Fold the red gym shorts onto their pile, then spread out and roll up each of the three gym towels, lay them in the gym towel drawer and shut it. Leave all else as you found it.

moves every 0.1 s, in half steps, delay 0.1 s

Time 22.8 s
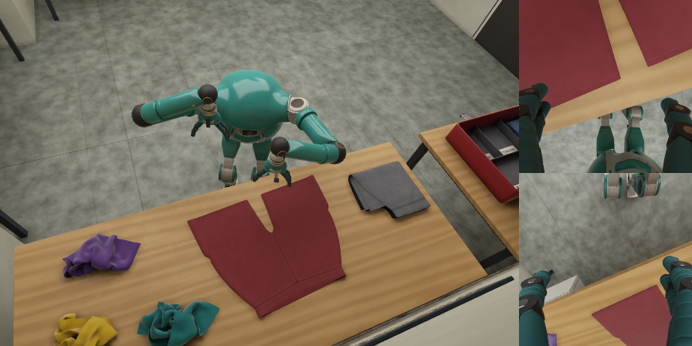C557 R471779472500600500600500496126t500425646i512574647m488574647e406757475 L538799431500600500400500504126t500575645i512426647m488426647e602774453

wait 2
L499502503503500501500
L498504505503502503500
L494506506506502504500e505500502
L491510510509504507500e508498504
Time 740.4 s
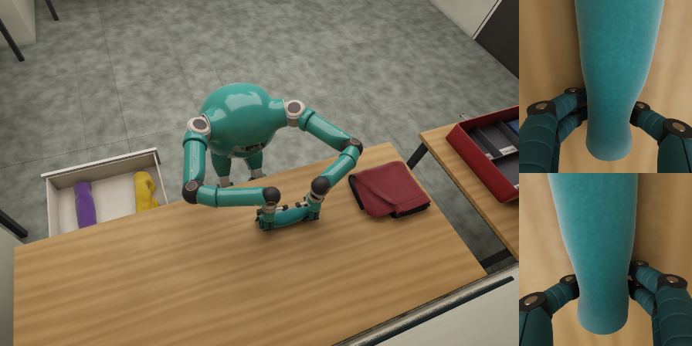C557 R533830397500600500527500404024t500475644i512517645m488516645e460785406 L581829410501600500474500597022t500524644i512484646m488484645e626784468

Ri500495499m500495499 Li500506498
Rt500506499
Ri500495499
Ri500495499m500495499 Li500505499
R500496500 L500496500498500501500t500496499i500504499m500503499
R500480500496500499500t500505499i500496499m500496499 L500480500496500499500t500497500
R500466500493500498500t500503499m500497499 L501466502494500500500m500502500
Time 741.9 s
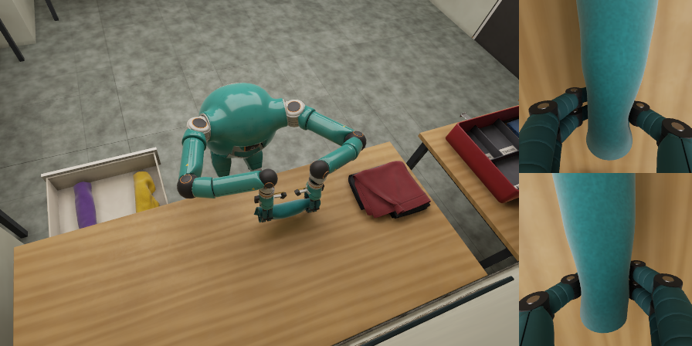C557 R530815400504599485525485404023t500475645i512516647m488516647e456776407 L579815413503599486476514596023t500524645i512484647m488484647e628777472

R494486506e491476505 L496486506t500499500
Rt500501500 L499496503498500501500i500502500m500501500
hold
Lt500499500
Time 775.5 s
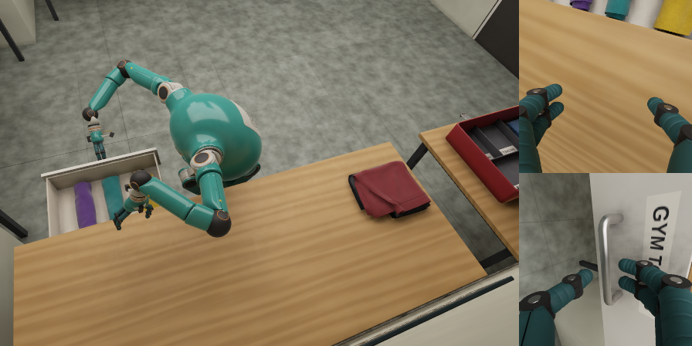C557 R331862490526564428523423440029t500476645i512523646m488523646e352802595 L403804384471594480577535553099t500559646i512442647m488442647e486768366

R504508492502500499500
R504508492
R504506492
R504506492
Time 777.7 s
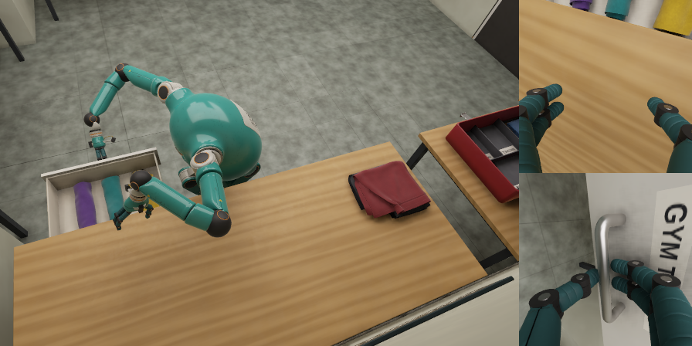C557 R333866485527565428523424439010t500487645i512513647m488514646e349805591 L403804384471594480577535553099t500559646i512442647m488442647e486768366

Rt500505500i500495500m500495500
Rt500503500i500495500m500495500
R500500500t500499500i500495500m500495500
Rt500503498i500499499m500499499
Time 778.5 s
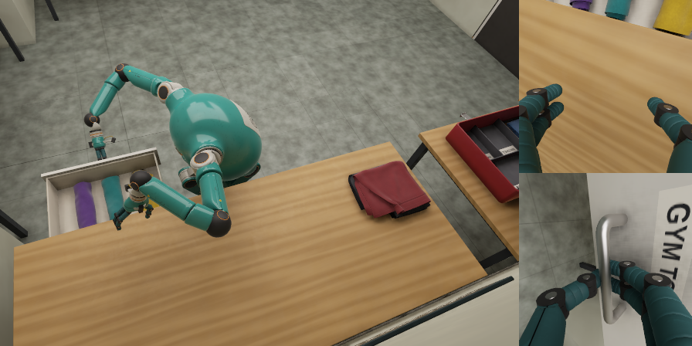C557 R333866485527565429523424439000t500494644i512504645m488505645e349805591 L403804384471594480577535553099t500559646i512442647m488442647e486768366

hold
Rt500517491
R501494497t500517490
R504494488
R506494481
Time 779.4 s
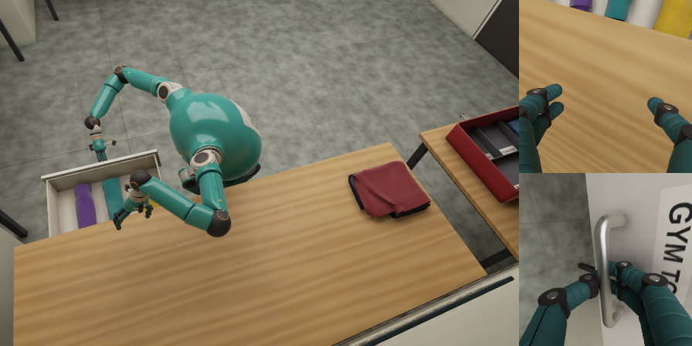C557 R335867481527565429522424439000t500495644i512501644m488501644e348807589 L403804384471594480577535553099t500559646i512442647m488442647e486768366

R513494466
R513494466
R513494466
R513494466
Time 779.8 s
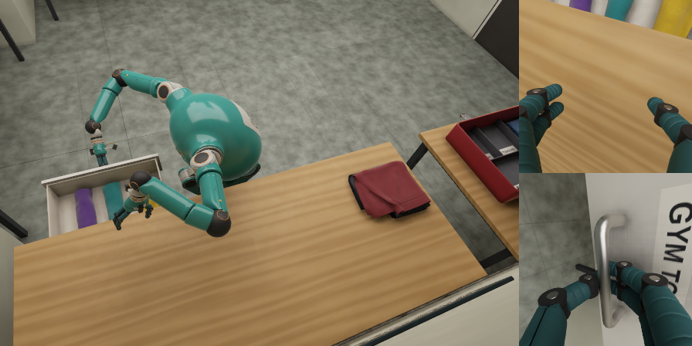C557 R338867474527565429523424439000t500496644i512501644m488501644e346808584 L403804384471594480577535553099t500559646i512442647m488442647e486768366

R513494466
R513494466
R513494466
R513492466
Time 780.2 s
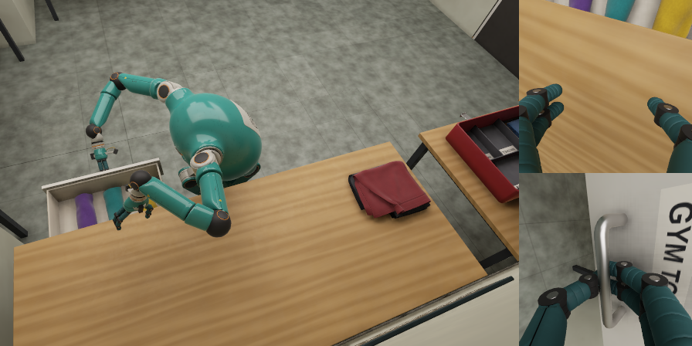C557 R340867467527565429523424439000t500496644i512501644m488501644e344810579 L403804384471594480577535553099t500559646i512442647m488442647e486768366

R513494466
R513494466
R513494466
R513494466
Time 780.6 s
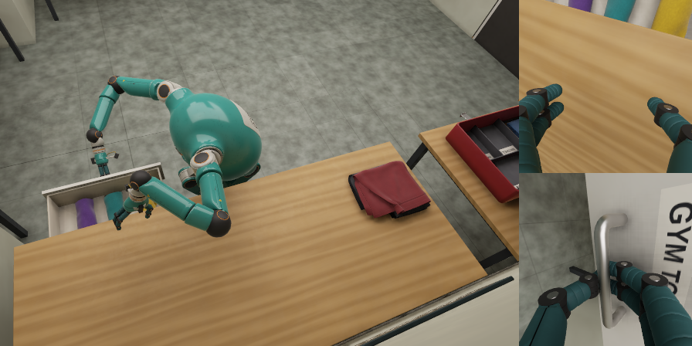C557 R343867461527565429523424439000t500496644i512501644m488501644e342812574 L403804384471594480577535553099t500559646i512442647m488442647e486768366

R513496466
R513496466
R513496466
R509496473
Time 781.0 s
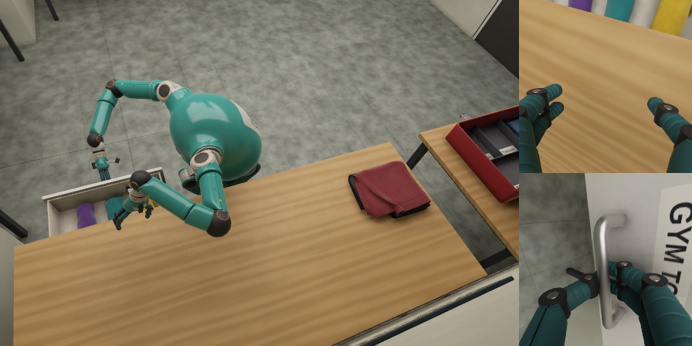C557 R345867454527565429523424439000t500496644i512501644m488501644e341813568 L403804384471594480577535553099t500559646i512442647m488442647e486768366

R505494485
hold
hold
R502496495
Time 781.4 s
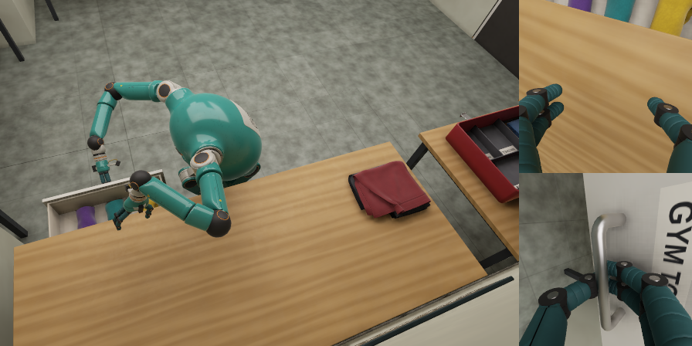C557 R346867451527565429523424439000t500496644i512501644m488501644e340814566 L403804384471594480577535553099t500559646i512442647m488442647e486768366

R507496485
R511496473
R513496466
R513496466
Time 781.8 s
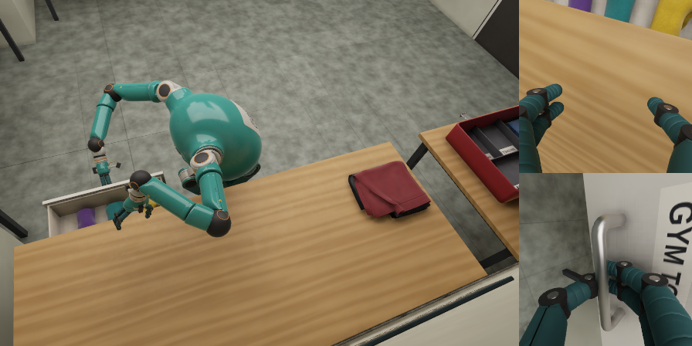C557 R348867447527565428523424440000t500496644i512501644m488501644e340815563 L403804384471594480577535553099t500559646i512442647m488442647e486768366

R513496466
R515496465
R515496465
R514496463
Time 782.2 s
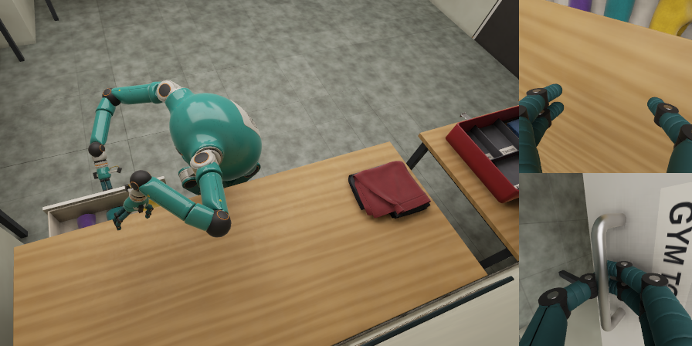C557 R351867440527565428523424440000t500496644i512501644m488501644e339816557 L403804384471594480577535553099t500559646i512442647m488442647e486768366

R513498466
R513496466
R513496466
R513496466
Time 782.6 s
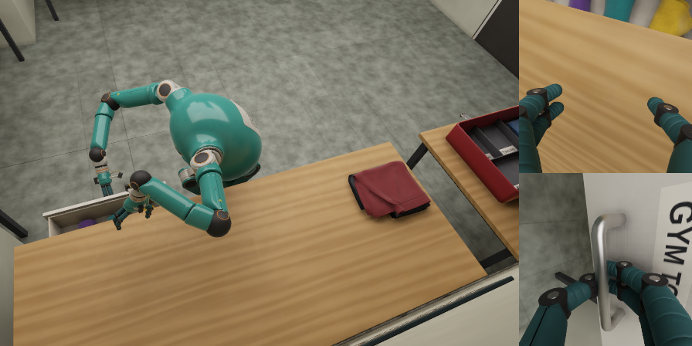C557 R353867433527565428523424439000t500496644i512501644m488501644e339817550 L403804384471594480577535553099t500559646i512442647m488442647e486768366

R513498466
R513498466
R513496466
R513498466
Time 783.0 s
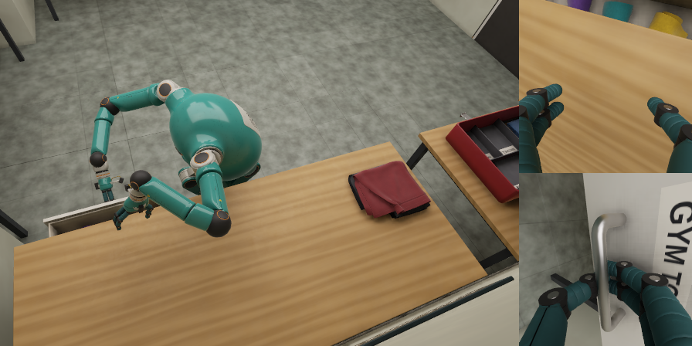C557 R356867426527564428523424440000t500496643i512501644m488501644e339818543 L403804384471594480577535553099t500559646i512442647m488442647e486768366

R515498465
R513498466
R514498467
R514498469
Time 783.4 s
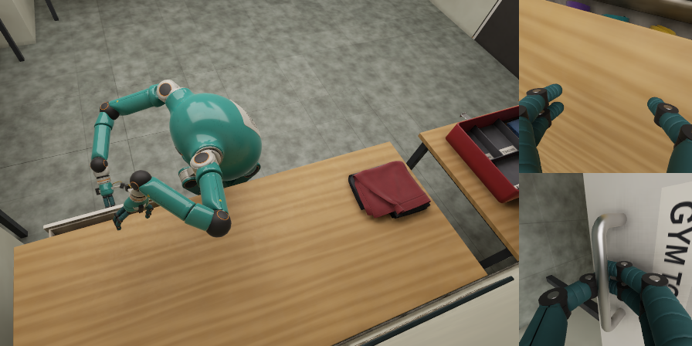C557 R359867419527565428523424440000t500496643i512501644m488501644e340819536 L403804384471594480577535553099t500559646i512442647m488442647e486768366

R510498480
hold
Ri500490495
hold
hold
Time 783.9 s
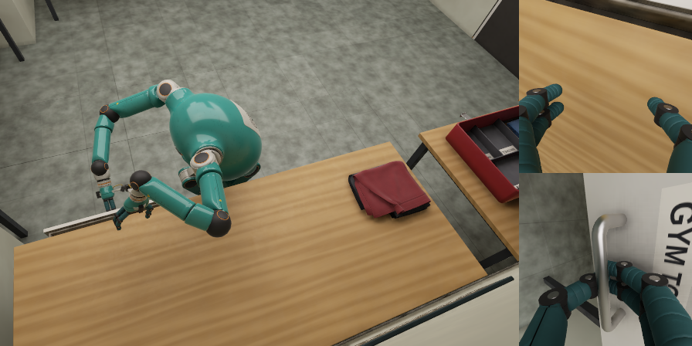C557 R360867415527564428523424440000t500496643i512501644m488501644e341820532 L403804384471594480577535553099t500559646i512442647m488442647e486768366

R502498495
R504498492
R503498490
R505498490
R505496490
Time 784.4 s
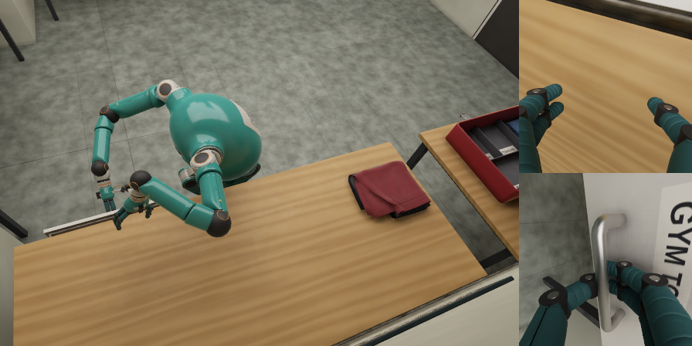C557 R360867414527564428523424440000t500496643i512501644m488501644e341820531 L403804384471594480577535553099t500559646i512442647m488442647e486768366

R505496490
R503498490
R505498490
R505496490
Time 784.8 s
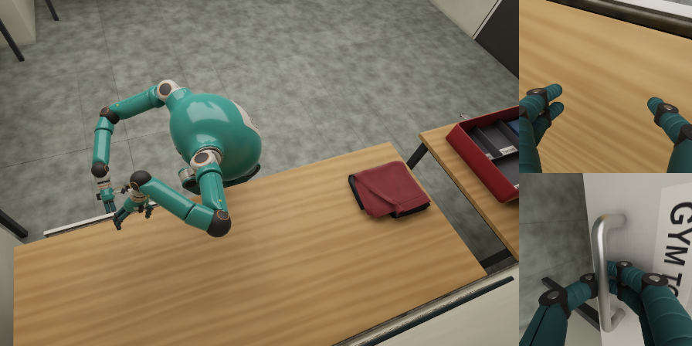C557 R361867412527564428523424440000t500496643i512501644m488501644e342820529 L403804384471594480577535553099t500559646i512442647m488442647e486768366

R505496490
R505496490
R505496490
R505496490
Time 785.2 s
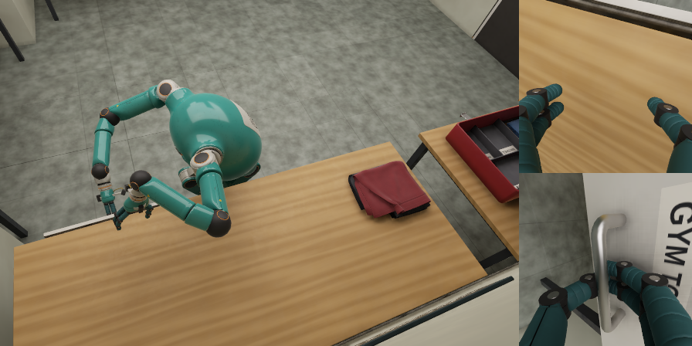C557 R362867410527564428522424440000t500496643i512501644m488501644e342820527 L403804384471594480577535553099t500559646i512442647m488442647e486768366

R503496490
R505496490
R504496488
R504496488
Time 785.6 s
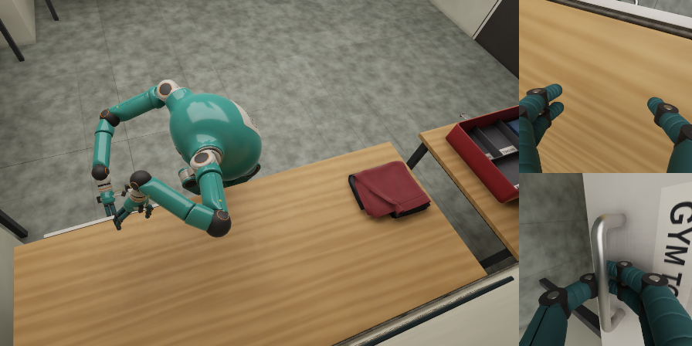C557 R363867409527565428522424440000t500496643i512501644m488501644e343820525 L403804384471594480577535553099t500559646i512442647m488442647e486768366

R503498490
R503498490
R503496490
R503496490
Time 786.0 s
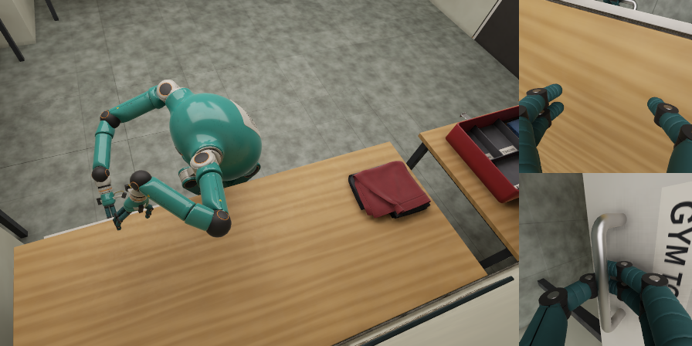C557 R363867407527564428522424440000t500496643i512501644m488501644e343820523 L403804384471594480577535553099t500559646i512442647m488442647e486768366

R503498490
R505496490
R505496490
R505496490
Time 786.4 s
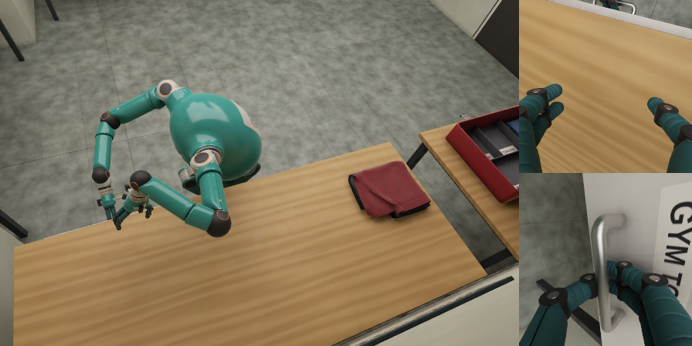C557 R364867405527564428522424440000t500496643i512501644m488501644e344820521 L403804384471594480577535553099t500559646i512442647m488442647e486768366

R503496490
hold
R501496497
hold
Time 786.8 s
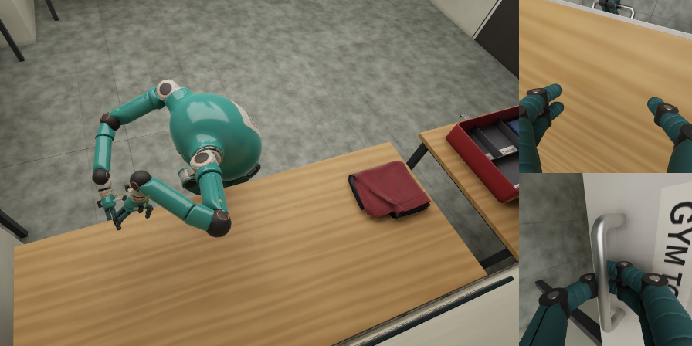C557 R365867403527564428522424440000t500496643i512501644m488501644e345821520 L403804384471594480577535553099t500559646i512442647m488442647e486768366

hold
R501496497
R502496495
R502496495
R502496495
R502496495
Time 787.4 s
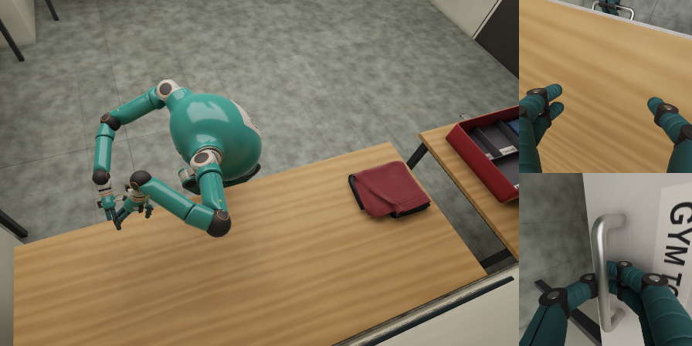C557 R365867403527564428522424440000t500496643i512501644m488501644e345821519 L403804384471594480577535553099t500559646i512442647m488442647e486768366

R502496493
R502496493
R502496495
R502496493
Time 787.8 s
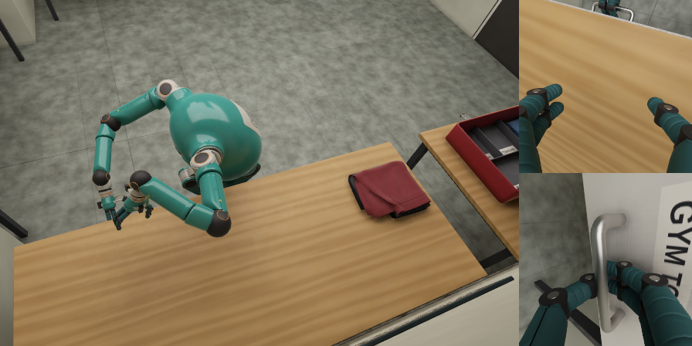C557 R365867402527565428522424439000t500496643i512501644m488501644e345821519 L403804384471594480577535553099t500559646i512442647m488442647e486768366

R504496492
R504494492
R504494492
R504494492
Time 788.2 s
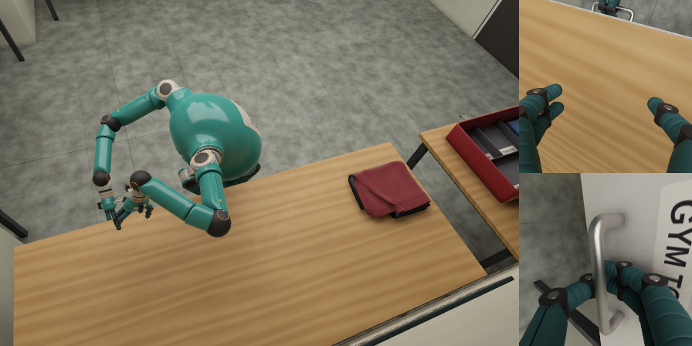C557 R365867401527565428522424439000t500496643i512501644m488501644e346821518 L403804384471594480577535553099t500559646i512442647m488442647e486768366

R500498500
hold
hold
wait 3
R501492502t500516491i500491495
